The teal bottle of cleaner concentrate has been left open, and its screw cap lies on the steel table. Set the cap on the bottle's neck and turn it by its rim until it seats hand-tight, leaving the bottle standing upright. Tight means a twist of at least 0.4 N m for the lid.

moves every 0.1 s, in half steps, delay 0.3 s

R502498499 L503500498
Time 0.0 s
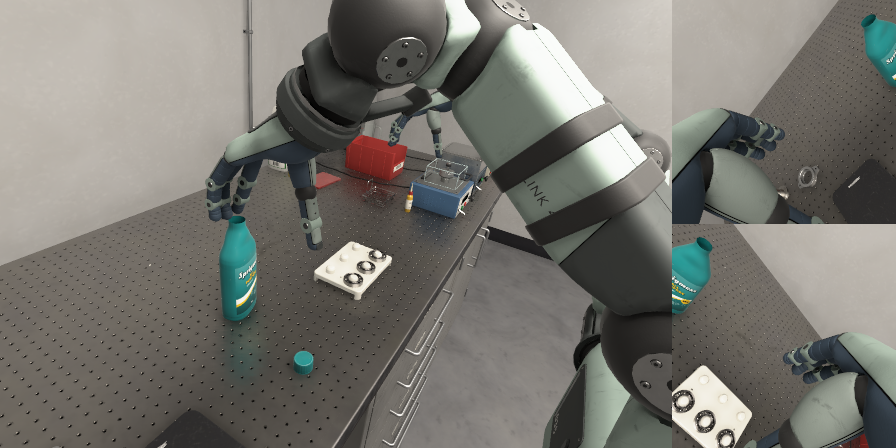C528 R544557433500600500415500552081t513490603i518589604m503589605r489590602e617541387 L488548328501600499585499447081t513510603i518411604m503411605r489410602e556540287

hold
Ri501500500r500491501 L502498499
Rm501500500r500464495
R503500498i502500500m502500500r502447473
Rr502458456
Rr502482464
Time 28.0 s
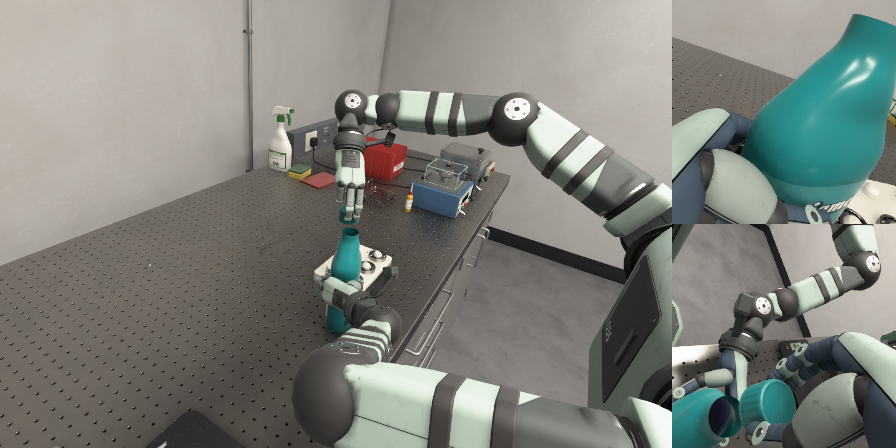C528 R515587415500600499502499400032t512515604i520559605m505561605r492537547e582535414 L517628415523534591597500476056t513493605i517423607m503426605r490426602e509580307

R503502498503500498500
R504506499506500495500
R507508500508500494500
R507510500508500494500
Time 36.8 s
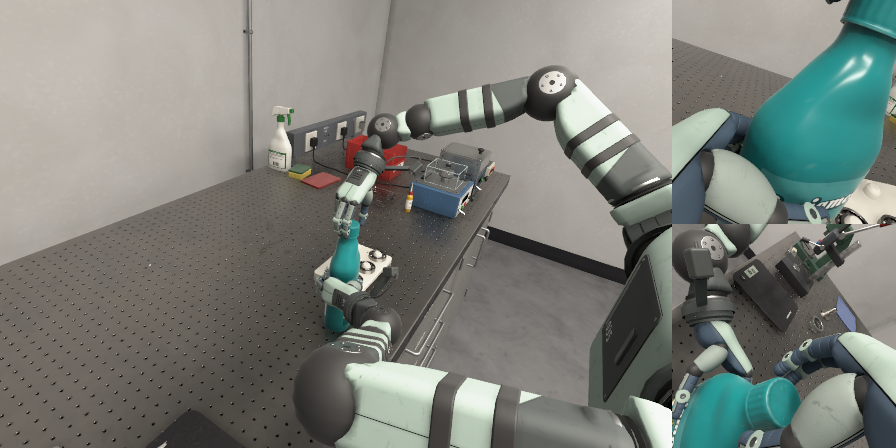C528 R517596417500600500441500419050t513508604i520570605m506571605r492534555e595524418 L516628415523534591597500476056t513491605i517422607m503424606r490424603e509580307

Rt500504500i500495500m500495500
R502498499t500499500m500495500
Ri500496500m500495500
Ri500496500m500501500 Lt500467492m501516498
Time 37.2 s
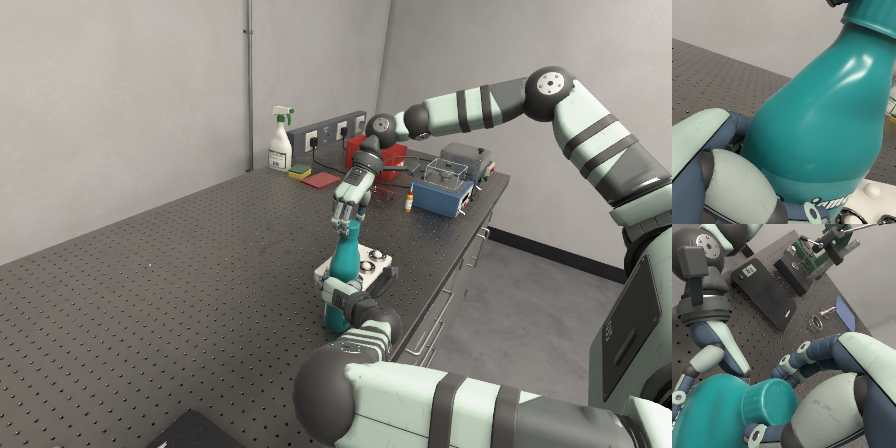C528 R516597416500600499440500420038t513513604i520564605m505564605r492534555e595524418 L516628415523534591597500476056t513491605i517422607m503424606r490424603e509580307

Ri500496500
Rt500508500i500498500m500496499
R503500498500526500500t501520496i499492498m499489497r500500498
R503500498500566500500t501520496
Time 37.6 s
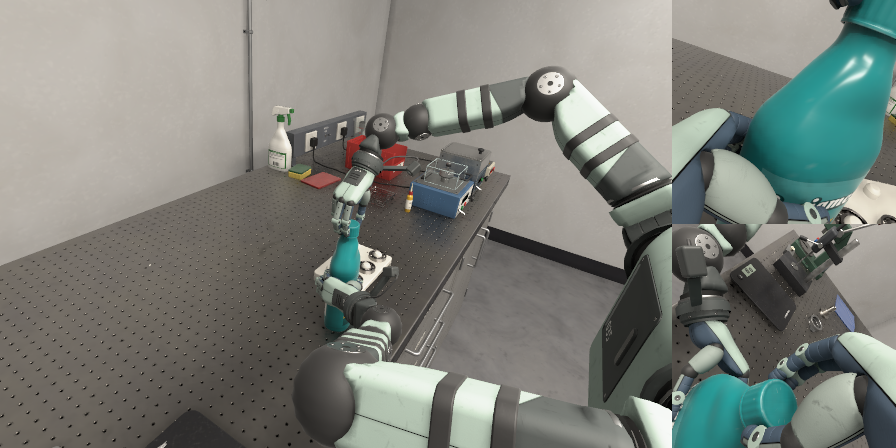C528 R516596416500600499440500420037t513512604i520560605m506562605r492534555e595524418 L516628415523534591597500476056t513491605i517422607m504424606r490424603e509580307

R504500499500594500500t502522495i499490498m500489497r500500497e545462494
R504500499500602500500t502523494i499489497m500488496
R504498499502586499500t503526492i498487496m500487495r500500498 L502498499
R502498499503562500500t504529491i498486496m499485495r500500498
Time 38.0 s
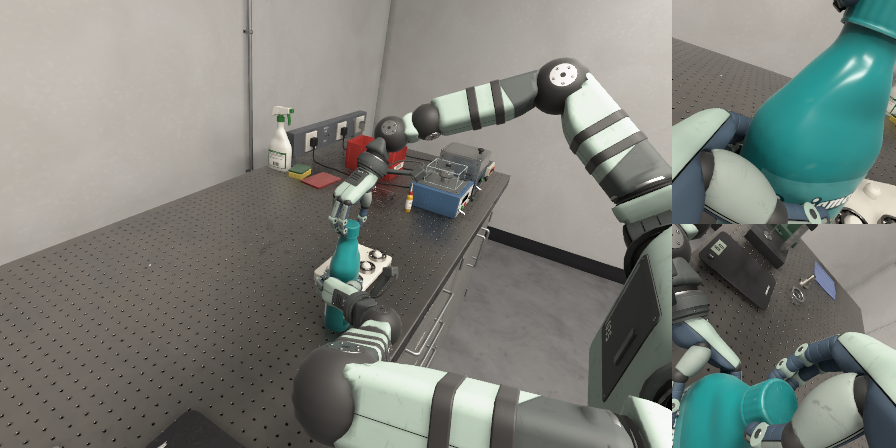C528 R516597416500600499418500442033t512515604i520559605m505561605r492534554e598521417 L516628415523534591597500476056t513491605i518422607m504424606r490424603e509580307

R502500499501544502500t504530490i498485495m499484494r500500498
R502498499500538500500t504531489i498484495r500500498
R504498499500538500500r500500498
R503498498502538499500m500483494r500501498
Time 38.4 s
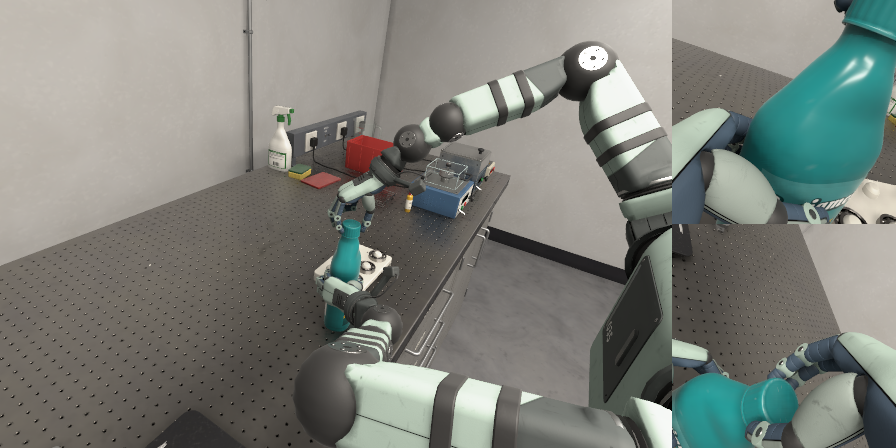C528 R516597416500600499400500491032t512516604i520559605m505561605r492534551e603514414 L517628415523534591597500476056t513491605i518422607m504424606r490424603e509580307

R503498498502538499500
R502498499500538500500
R502498499500538500500t507530489r500501499
R503498498500540500500
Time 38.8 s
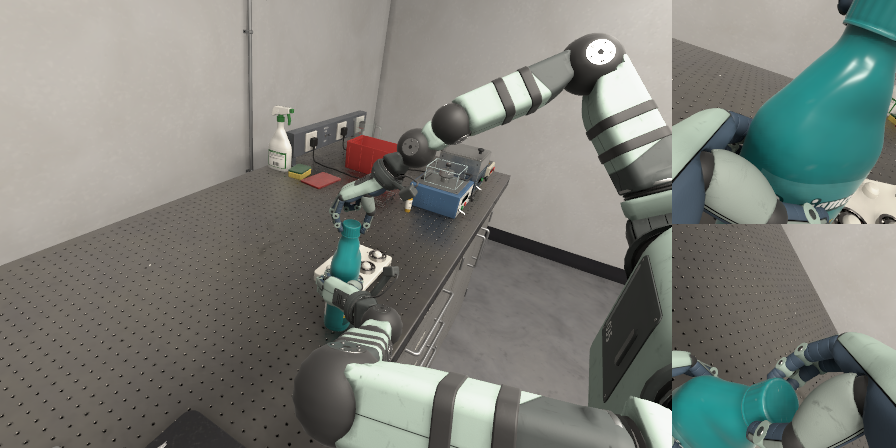C528 R516597417500600499403500523031t511516604i521559605m504561605r492534548e602511410 L517628415523534591597500475056t512491605i518422607m504424606r490424603e509580307

R503498498500540500500
R503498498500540500500t511531489r500501499
R503498500502540499500
R503498500502540499500t514532489i497487496m499482493e467506475 Lt503467492i499507501r499506500
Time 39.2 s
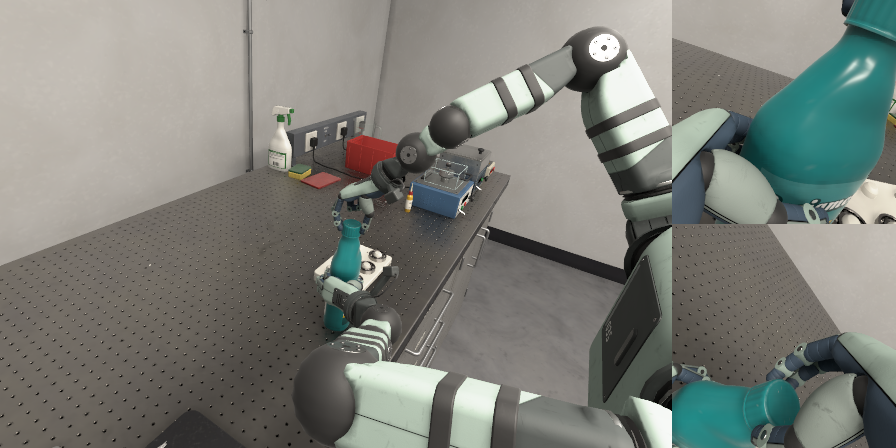C528 R516597416500600499413500548031t507516604i521558605m505561605r492536547e598509404 L517628415524534591597500475056t512491605i518422607m504424606r490424603e509580307

R503498500500540500500
R503498500500542500500
R504498499500536500500t516532489
R504498499499526498500
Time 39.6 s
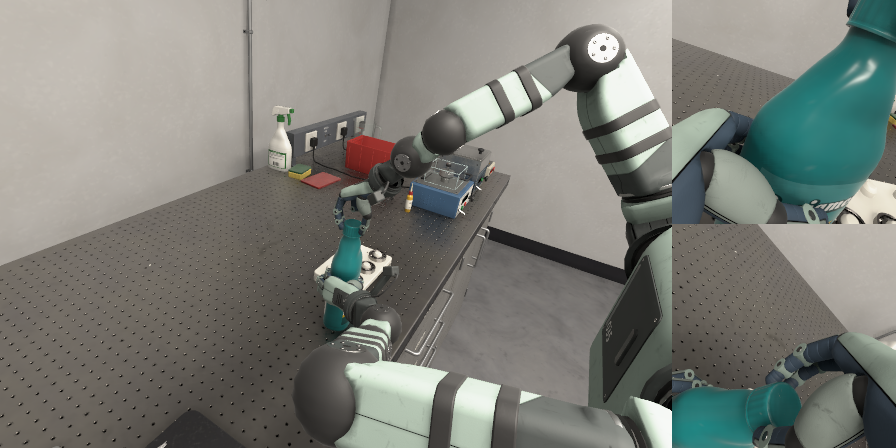C528 R516597416500600500427500568030t506516604i521556604m505561605r492536547e593508398 L517628415524534591597500474056t512491605i518422607m504424606r490424603e509580307

R504498499499518498500t518532488i497489496
R506498501500516500500
R504498499500516500500t519532488m499481492 Lt505466492m499515498
R502498499500496500500 L502498499500500500500
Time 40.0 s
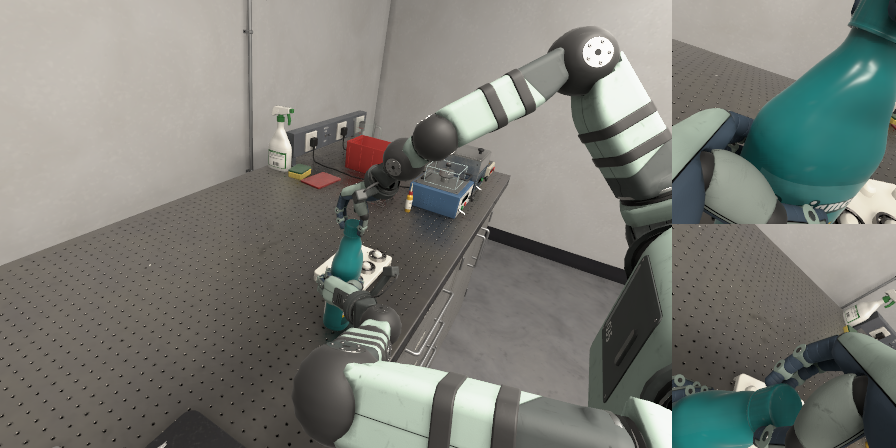C528 R516597416500600499445500583029t505516603i521555604m506562605r492536547e588509394 L517628415525534591597500474056t511491605i518422607m505424606r490424603e509580307

Rt512533487i497486496m498476491
Rt494519492i499490497m499481494
Rt492507499i500492498 Lt507465492
Rt492507499i500491497m501487495 L496500501
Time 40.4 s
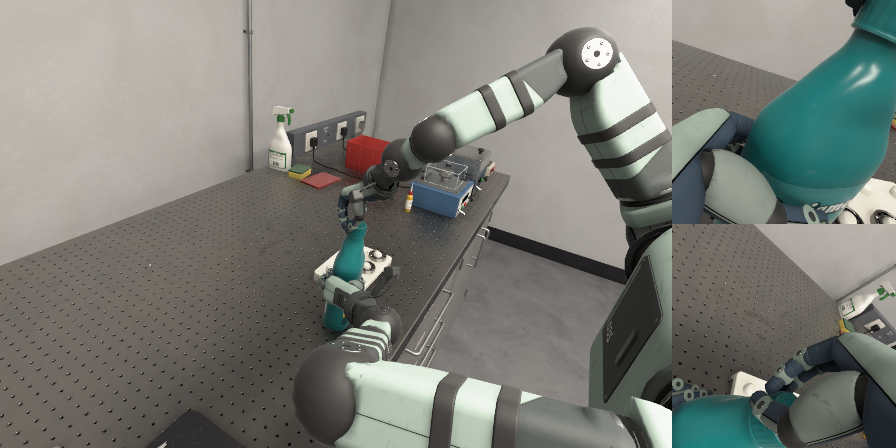C528 R516597416499600500446500584000t525539597i518547602m505554603r492536547e587510393 L518627415526534590596501472056t511492605i518423607m505424606r490424603e509580307

R502496493499500498500t494505499i499492498m499488495
R502486493t493492504i500504501m499500499r500499503
R504474495500494500500t491472508i501518504m500515502r500498506 Lt509465492
R505466496501482502500t490462507i502530502m501525501r500500506
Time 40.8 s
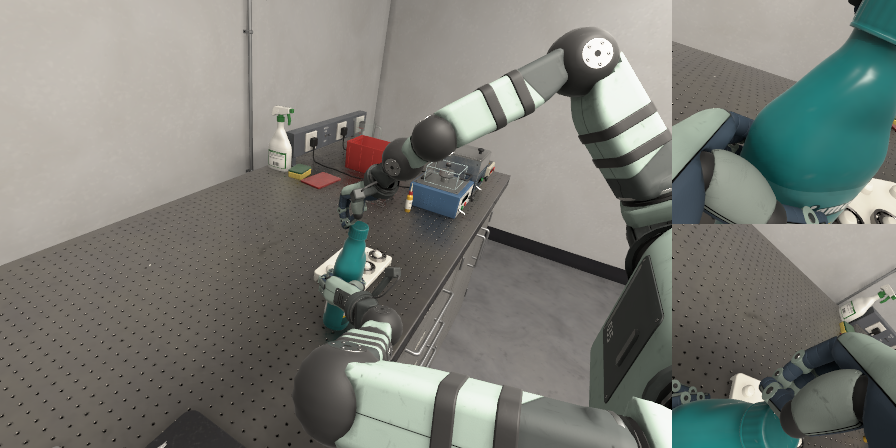C528 R516596417499600500447500585000t525544597i519545603m506548604r492536547e588510393 L518627415525534591596501473056t510493605i517424607m505425606r490424603e509580307

R508470497502470503500t489461504i501525501m501523501r500498506
R507480500505460504500t490469498i501515499m500516499r500499504
R506486498506454505500t497488499m500507499 L506494501t502467492m499515498
R507490500505452506500t500499500
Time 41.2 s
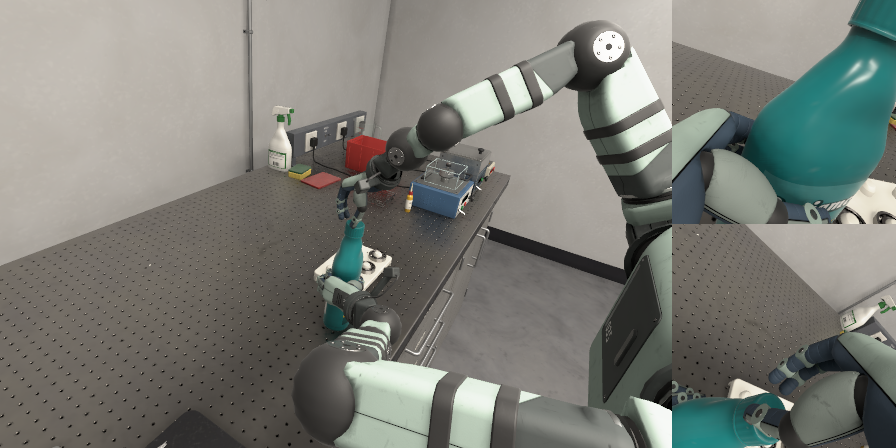C528 R516591417499600500440499580039t517516605i520568606m505567606r492535552e591507393 L517628415524535591596501474056t515491605i517422607m504424606r489425603e509580308

R507490500505452506500
R507492500505458506500
R504492499504466505500
R503494498502474503500 Lt502467492
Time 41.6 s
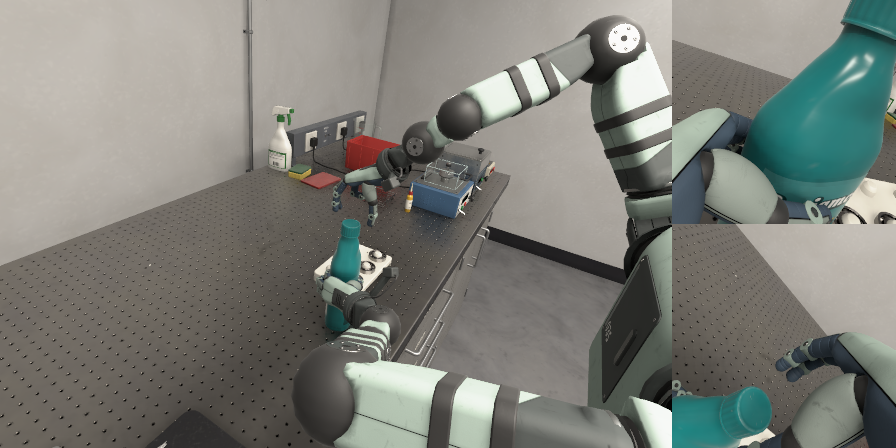C528 R516589417494600503418493556066t512499604i520577606m505578605r492534556e600505399 L517628415524534591597501474056t514491605i516422607m503424606r489425603e509580307

R503496498501482502500
R502496496501492502500
hold
R502498496 Lt501467492
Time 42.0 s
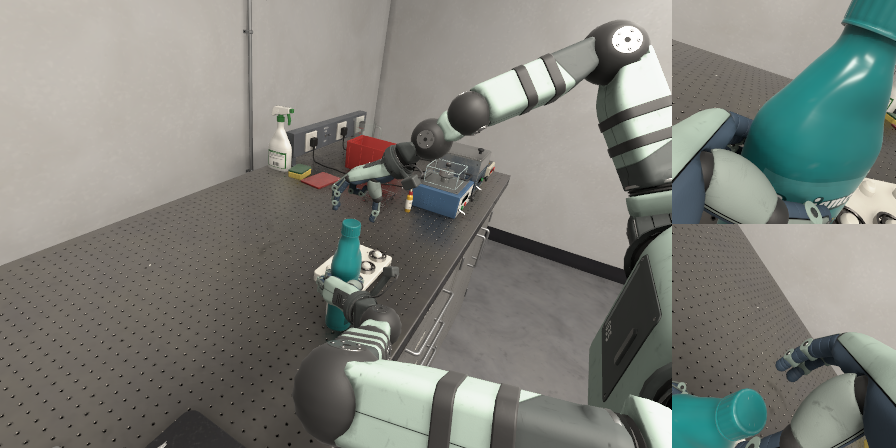C528 R517588417489599504407489535064t512501604i520577606m505578605r492534556e607506406 L517628415524534591597501474056t514491605i516422607m503424606r489425603e509580307

hold
R503502498t500502500i500498500m500497500
R500514497t500505500i500496500m500495500
R499526498i500496500m500495500
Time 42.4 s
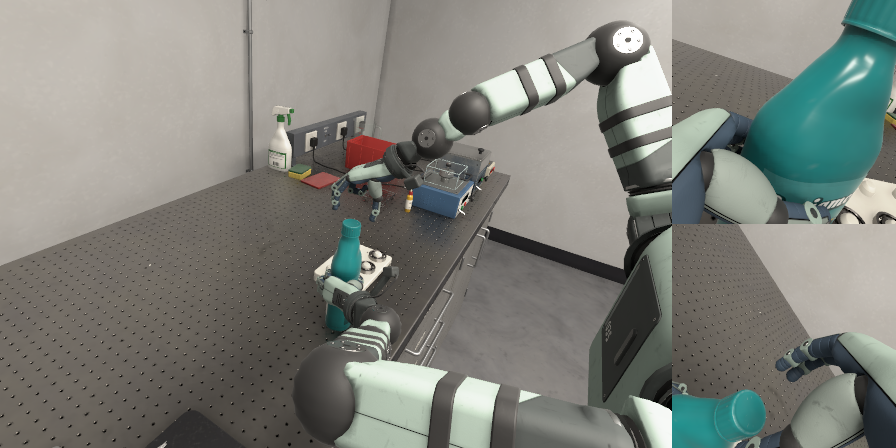C528 R517587417489599504406488533064t512501604i520577606m505578605r492534556e608506407 L517628415525534591597500474056t514491605i516422607m503424606r489425603e509580307

R500532497t500505500i500496500m500495500
R500532497t500505500i500496500m500495500
R502526496i500495500m500495500
R503516498t500504500i500495500m500495500 Lt500467492m501515498
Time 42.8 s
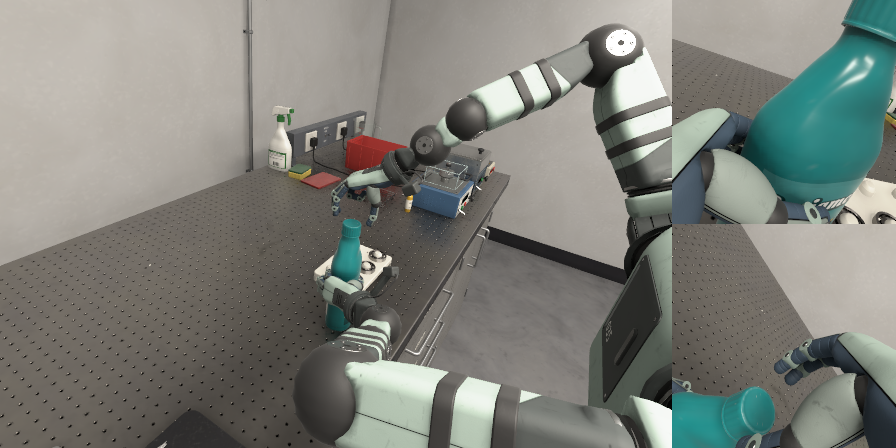C528 R516591417489599504407488534056t512505605i520573605m505573605r492534556e606507407 L517628415525534591597500474056t513491605i516422607m503424606r489424603e509580307

R503508498t500504500i500495500m500495500
Rt500504500i500495500m500495500
Rt500504500i500495500m500495500
Rt500504500i500494500m500495500
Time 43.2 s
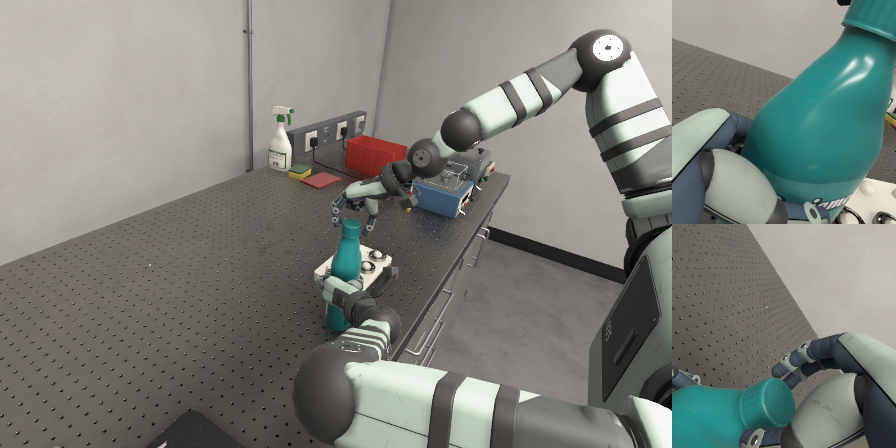C528 R516596417489599504406488534046t512509605i520568605m505568605r492534556e604509409 L517628415525534591596500474056t513491605i516422607m503424606r489424603e509580307

Rt500504500i500494500m500501500
Rt500499500i500494500m500501500
Rt501508499i499496499m500495499r500500499
Rt502522495i498490497m500489497r500500497
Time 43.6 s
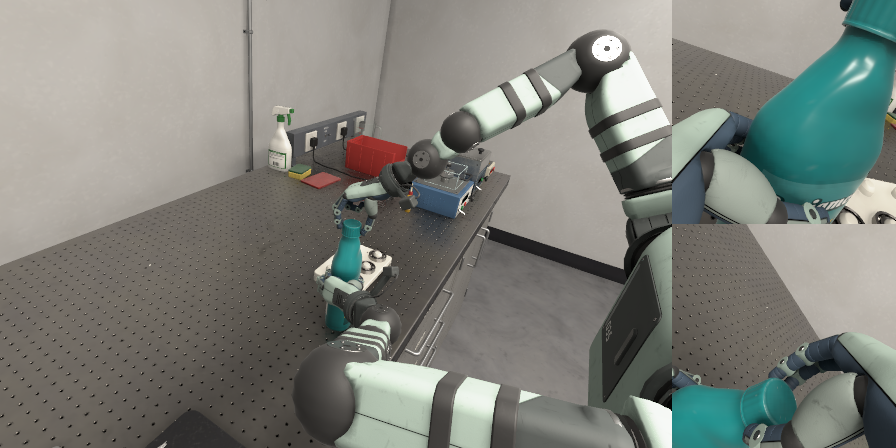C528 R516596417489599504407488534036t512514605i520561606m505563605r492534556e603509409 L517628415525534591596500474056t513491605i516422607m503424606r489424603e509580307

Rt502526493i498489496m500488496
Rt502525493i499487496m500488496
Rt502525493m499487496r500500498
Ri498486497r500500498
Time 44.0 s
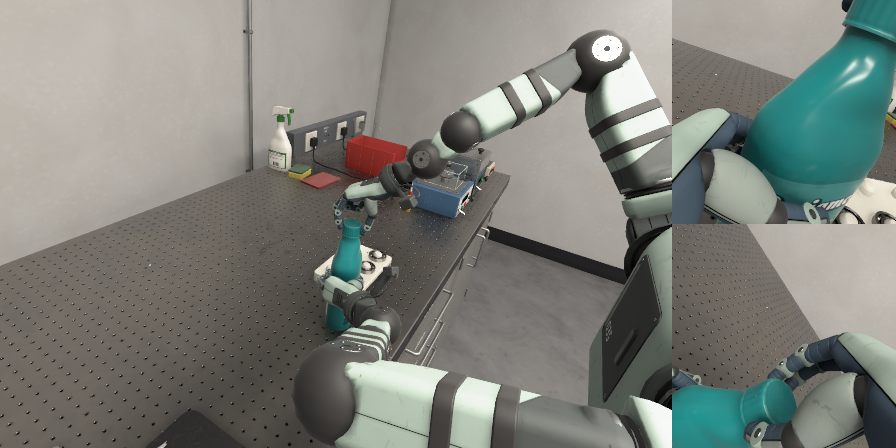C528 R516596417489599504407488534033t513515604i520560605m505562605r492534554e603509409 L517628415525534591596500474056t513491605i516422607m503424606r489424603e509580307

Rt502526493m499486496r500500498
Rt502526492i498486496r500500498
R502498499t503527492r500500498
Rt503528491i499485496m500486495r500500498
R502498499t503529491r500501498
Ri498485496m500485495 Lt499467492i502507501r501506500
Rt503530490
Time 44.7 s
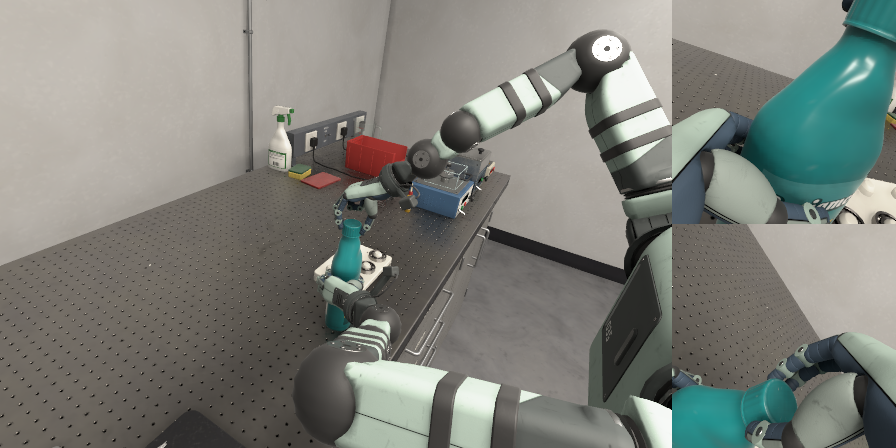C528 R516596417489599504406488533032t512516604i520559605m505561605r492534550e603509409 L517628415525534591596500474056t513491605i516422607m503424606r489424603e509580307

Rt503531489i497484495m500484494r500501499
R502498499501510502500
R502496499501522502500t503532489
R500496497501532502500t504533488i498483495m499483494
R500498497501534502500
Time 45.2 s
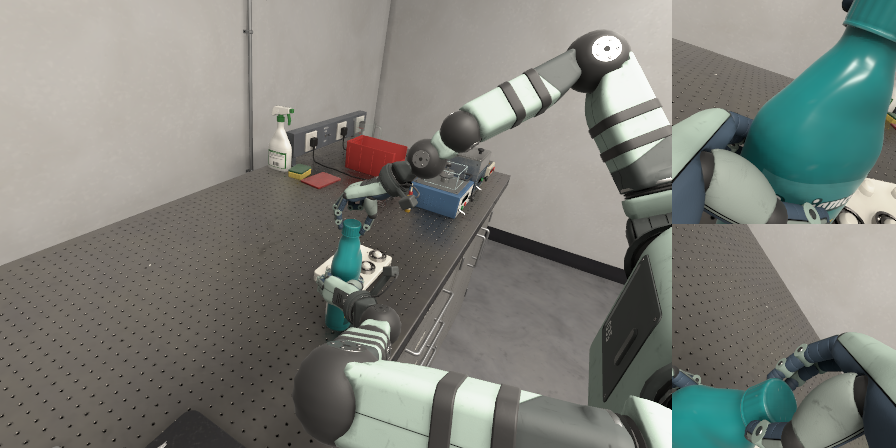C528 R516596417489599503407489534032t513516604i520559605m505561605r492535548e603509409 L517628415525534591596500474056t512491605i517422607m503424606r489424603e509580307

R500498497501532502500t508534488m498482493
R502496499500526500500
R502496499500518500500
Rt513534488
